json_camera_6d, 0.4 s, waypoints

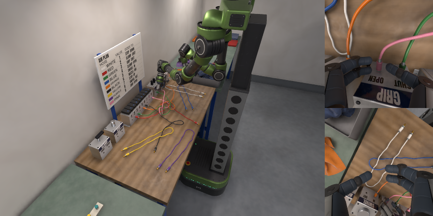R 209 -345 1666, 20 75 63, 19 60 -78, 26, tips 0 -22 129, 12 21 130, -12 21 130. L -11 -178 1699, 7 66 75, -44 69 -57, 27, tips 0 22 129, 12 -21 130, -12 -21 130. Base. Camera 969, -3 -78 -62
{"right": {"position": [0.209, -0.345, 1.666], "rotation": [0.961, -0.274, 0.022, 0.189, 0.600, -0.777], "gripper": 0.026, "thumb": [0.000, -0.022, 0.129], "index": [0.012, 0.021, 0.130], "middle": [-0.012, 0.021, 0.130]}, "left": {"position": [-0.011, -0.178, 1.699], "rotation": [0.894, 0.289, -0.344, -0.443, 0.693, -0.569], "gripper": 0.027, "thumb": [0.000, 0.022, 0.129], "index": [0.012, -0.021, 0.130], "middle": [-0.012, -0.021, 0.130]}, "base": [0.000, 0.000, 0.000]}

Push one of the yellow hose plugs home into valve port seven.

{"right": {"position": [0.209, -0.345, 1.666], "rotation": [0.961, -0.275, 0.021, 0.189, 0.600, -0.777], "gripper": 0.026, "thumb": [0.000, -0.023, 0.129], "index": [0.012, 0.021, 0.130], "middle": [-0.012, 0.021, 0.130]}, "left": {"position": [-0.050, -0.103, 1.565], "rotation": [0.953, 0.261, -0.154, -0.301, 0.758, -0.579], "gripper": 0.026, "thumb": [0.000, 0.023, 0.130], "index": [0.012, -0.022, 0.131], "middle": [-0.012, -0.021, 0.131]}, "base": [0.000, 0.000, 0.000]}
